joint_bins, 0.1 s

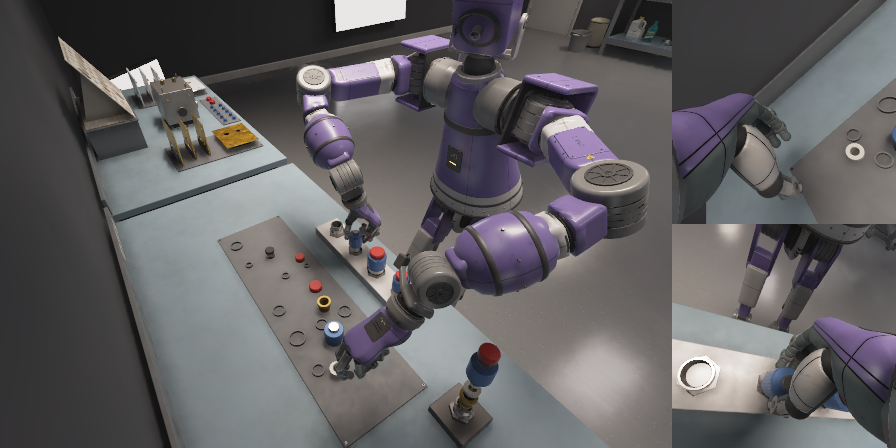R joints 103 24 -116 104 103 -63 -86, 349 -45 81, 30 -13 -94, -88 34 -33, 35, tips 15 21 124, 24 70 125, 7 72 125, -10 41 57. L joints 112 53 -119 81 84 -34 25, 591 310 162, 0 0 -100, -98 17 0, 50, tips 15 -14 125, 24 -79 126, 6 -79 126, -10 -40 66. Torso joints 517. Base. Camera 814 573 789, -41 -64 -65, -83 55 -2

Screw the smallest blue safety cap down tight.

129 132 125 131 122 141 169 54 128 128 128 128 128 128 128 128 128 128 128 128 127 127 128 127 128 128 128 132 128 128 128 128 128 128 128 128 128 128 128 128 128 128 128 128
